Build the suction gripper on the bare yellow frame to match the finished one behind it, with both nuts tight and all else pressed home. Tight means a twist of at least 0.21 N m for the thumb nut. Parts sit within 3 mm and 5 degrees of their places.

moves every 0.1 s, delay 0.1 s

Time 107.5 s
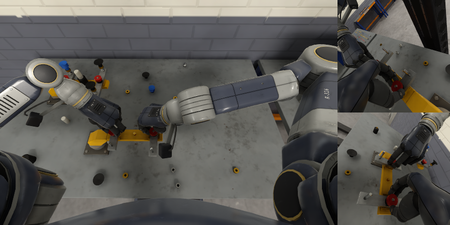C561 R488617296500600499414501551017t503531622i524561624m507565625r490541557l479541552e584566314 L454616297500600500414500552017t526469623i523435625m505439624r490459557l478459552e379576260 E500560

R501498500501548500500t521527490m498482492 L501499498500547500500t486473489r500499499l500499499e517490552
R501498498501530500500t523527490i497488496r500501499l500501499 L502499500500529500500
Rt515527490i497485495m499486494r500501499 L502499499500511501500t480477490i498515495m502510496r499499499l500499499
R498498494 Lt489477490i498514496r499499499
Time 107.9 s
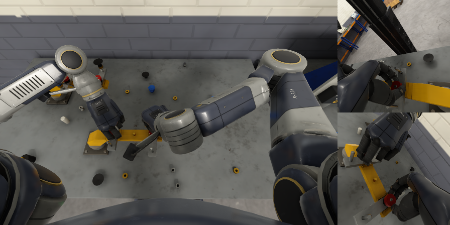C561 R489616297500600501445499584011t504535621i525562625m506559624r490542556l478542551e569569317 L454616296500600499444501583012t531465622i523436625m504439623r490458556l478458551e383573273 E500560

R498498494500500500500 L501499499501501500500
hold
hold
Rt515523491i497485495m499487494 Lt492479492i499512496
Rt513514496i498491497m499494497r500499502l500499501 Lt491487496i499507498m500505498r500501502l501501502
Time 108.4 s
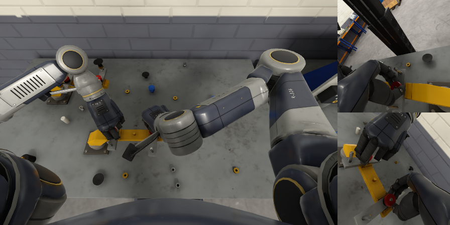C561 R489616297499600501446499584009t502536621i525562625m507559624r490543556l478542551e569569318 L454616296500600499445501584012t531464622i523437625m506438624r490458556l478458551e383573274 E500560

Rt512497502i499502500m499504500r500498506l501498505 Lt489502501i500498500m500497500r500501504l501503504
Rt511488503i499508500m500511501r500497507l501497506 Lt487512502i500492500m500491501r500502508l501502505
R497499495t512486503i499509500m500511501r500499508l501498507 Lt486514502i500492500m500491501
Rt514487503i499508500 Lt484514501m500493501l500500502
Rt510492501i500503500l500500502 Lt489507500m500498500r500500502l500500502
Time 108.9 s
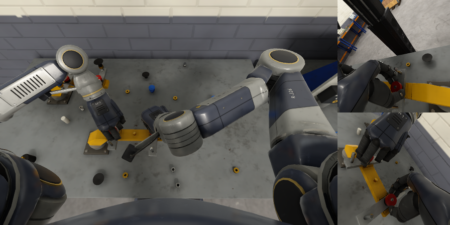C560 R488616297499600501445499584028t510526624i524569625m506569625r490540563l479539557e568569318 L454616296500600500445500584028t522474624i524431625m506431625r490460563l479460556e384573274 E500560

Rt503499500l500500501 Lt496501500r500500502
Rt499502500i500499500 L501499499t500498500l500500502
Rt497503500i500499500m500499500 Lt502497500i500501500
R502497499 L500496498
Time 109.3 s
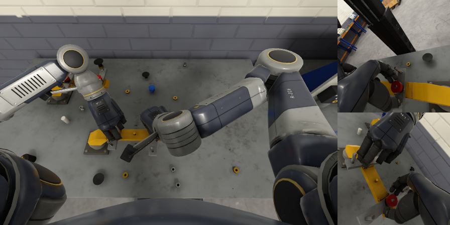C561 R488616297500600500445499584036t517521625i524572625m506572625r490540566l479539559e568569318 L454616297500600500445500583036t513479624i523428625m506428625r490460565l478460558e384573274 E500560

R502485500t499501500 L499484498500498500500t501499500l501500501
R502473504500501500500t499503500i500497500m500497500 L495472498500496500500t501506500i500494500m500494500e494477496
R505469514500502500500t500508498m500497499l500500499 L482469496500494500500t501507500i500492500m500493500e487463482
R509472527500502500500t500502500m500498500l500501500 L468474492500492500500l500501501e484467466
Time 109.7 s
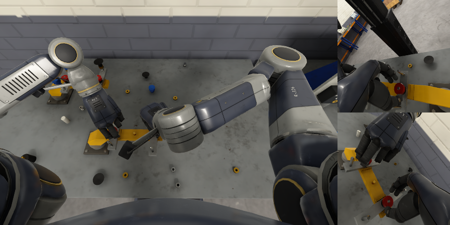C561 R488610298500600500446499584033t515523625i524571625m506570625r490540566l479539560e568566318 L453610296500600500443500582036t515479624i523428625m506427625r490460566l479460559e382569273 E500560

R513484538500502500500t500508498i499497499m500496499r500500499l500500499 L458488489500490500500t500503500e483474452
R515498545500502500500t500498500i500499500m500500501r500500501l500500501 L452503488500490500500e487484447
R516508548500502500500t500498500i500501500 L450512489500490500500e492486448
R516513548500503500500i500501501r500500501 L450516490500490501500e497489456
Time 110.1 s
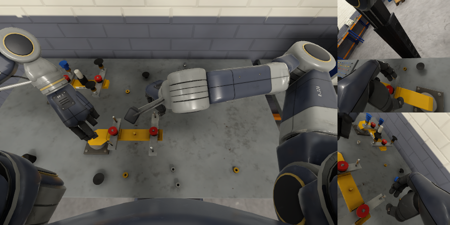C560 R494604316500600500449500586024t515529623i523567625m506567625r490540566l478539559e584565314 L433605292501600500431500572048t515485624i523421625m506422625r490460566l478461560e375556248 E500560

R516514548t500498501m500501500 L451517490499490501500e500484462
R517514547501502500500 L451517489500490500500e502487466
R517513547501503500500 L451516489500490501500e503486471
R516513547501503501500 L451515489500490501500e504487480
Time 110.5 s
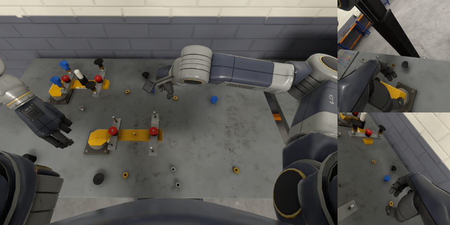C561 R499610335500600500451501587028t515525624i523568626m506568626r490540566l478539560e591568310 L413612288501600500421501562048t515485624i523421625m506422625r490460566l478461560e376552235 E500560

R516513547501503501500 L450516489500490501500e504488486
R516513546500503500500 L450516489500490501500e503491490
R516513546 L450516489500490501500e501500494
R516514546501502500500 L450517489500490501500e499510498
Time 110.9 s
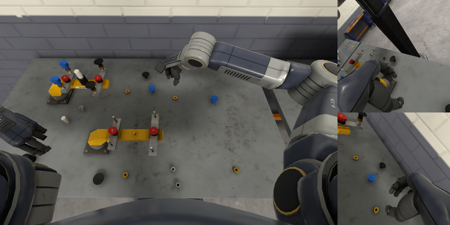C560 R506616359500600499456501590028t515525625i523568626m506569625r490540566l478539560e592571309 L388620282500600500412500547048t515485624i523421625m506422625r490460566l478461560e378547227 E500560

R516513547501503500500 L452517489500491501500e498513502
R516513547501503501500 L458516490500491501500e498514503
R516513547501502501500 L471517494500493501500e498514505
R516513546501502500500 L485516497500496500500e498511507
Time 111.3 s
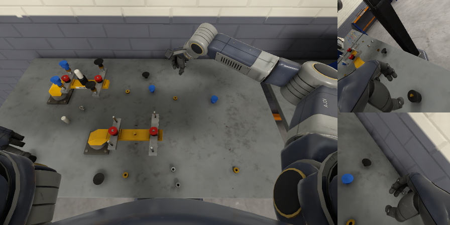C560 R513622380500600499459501591028t515525625i523568626m506569625r490540566l478539560e588573311 L369628278500600500406500534048t515485624i523421625m506422625r490460566l478461560e377553227 E500560

R516512546501503500500 L495509498
R515512546501503500500 L500501499500500501500
R514513544501503501500
R512514539 L501499499
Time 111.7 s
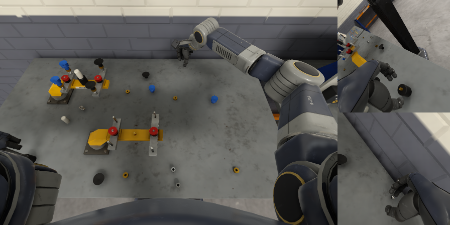C561 R519628401500600500462501593028t515525625i523568626m506569625r490540566l478539560e576574315 L366631277500600500405500532048t515485624i523421625m506422625r490460566l478461560e377554228 E500560

R508516527501501500500
R504515514
R501508504501501500500
hold
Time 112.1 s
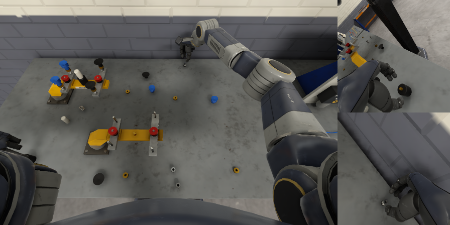C561 R522635411500600500464500593028t515525625i523568626m506569626r490540566l478539560e567576317 L366631277500600500405500532048t515485624i523421625m506422625r490460566l478461560e377554228 E500560

hold
hold
hold
hold
hold
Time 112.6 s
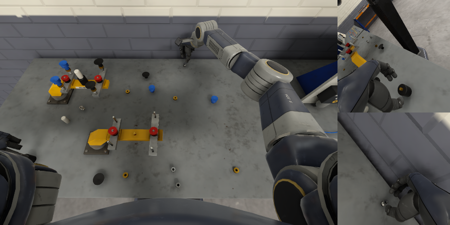C561 R522635411500600500464500593028t515525625i523568626m506569626r490540566l478539560e567576317 L366631277500600500405500532048t515485624i523421625m506422625r490460566l478461560e377554228 E500560

hold
R501506498 L502506499
R502514499 L503514498
R502519499 L503519499
R501520499 L502519499
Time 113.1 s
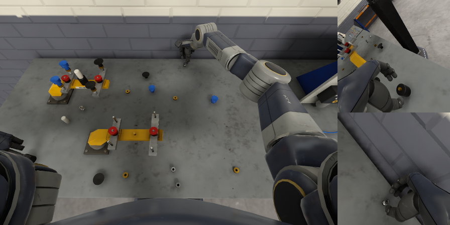C560 R522638411500600500464500593028t515525625i523568626m506569625r490540566l478539560e565577317 L366634277500600500405500532048t515485624i523421625m506422625r490460566l478461560e377556228 E500560

R501516499 L502515499
R501510498t500505500i500495500m500495500 L501510499t500495500i500504500m500504500
R502505498t500506500i500494500 L501506498t500487500i500512500m500512500e499500505
R502502499i500494500m500495500 L501502498e499500504
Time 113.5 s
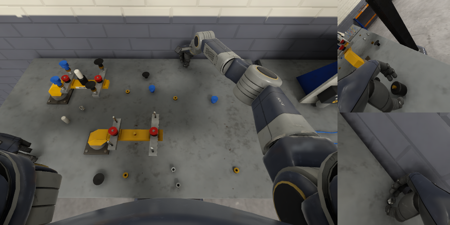C561 R522645411500600500464500593024t515528625i523566626m506566626r490540566l478539560e562581316 L367642277500600500405500532044t515483624i523423625m506424625r490460566l478461560e377561229 E500560

Rt500505500i500494500m500494500 L501500499t500489500i500511500m500512500e500502501
R500500498t500505500i500494500m500495500 Lt500500499i501500500m500501500e500501501
Ri500494500m500494500 Lt500496499i500500499m500501499r500500499l501499498
Rt500505500i500493500m500494500 Lt501491497i499502499m500502498r500500497
